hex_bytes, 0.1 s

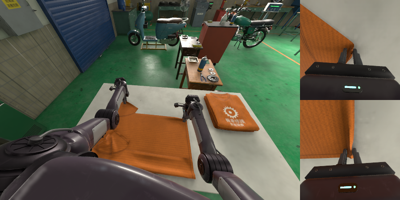R 263 683 395, -1 100 -8, 11 8 99, 18. L -222 683 573, -1 100 -8, 11 8 99, 20. Base. Head 20 49. Camera 697, 0 76 66, 100 0 0

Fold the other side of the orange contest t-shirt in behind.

8007F28028127FA800DC78007EE80180D80C800D81800800800800800
